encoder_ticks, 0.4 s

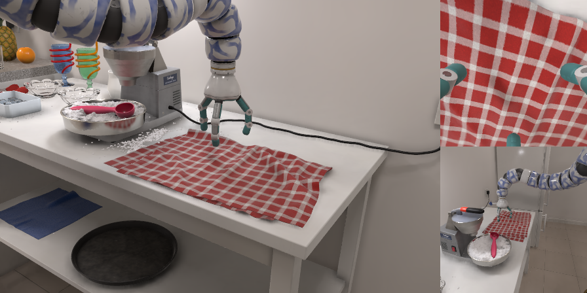R joints -6 6 24 21 47 -35 103, 678 -366 68, 3 -1 -100, -17 -99 0, 110, tips 0 -63 146, 55 31 146, -55 32 146. Torso joints 825. Camera -137 -893 406, 78 51 -36, 56 -83 3
1975,2119,2322,2292,2579,1652,3218,110,0,-63,146,55,31,146,-55,32,146,825

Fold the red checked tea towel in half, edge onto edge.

1908,2120,2304,2276,2540,1661,3134,110,0,-63,146,55,31,146,-54,32,146,825
